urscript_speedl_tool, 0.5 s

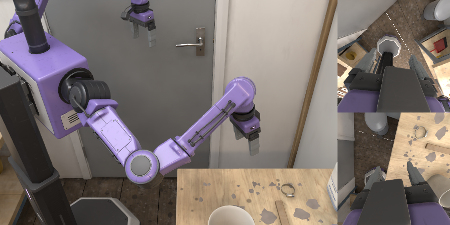R 208 776 776, 18 98 3, 38 -5 -92, 72. L -131 653 1260, 0 100 0, 68 0 -74, 94. Camera 910, -3 64 77, 100 5 0

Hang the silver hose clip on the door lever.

speedl(in_tool([0.086, 0.163, 0.114, -0.04, 0.28, 0.39]), a=5) # right
rq_move(60) # right
speedl(in_tool([0.000, 0.001, 0.000, 0.00, 0.00, 0.00]), a=5) # left
rq_move(0) # left
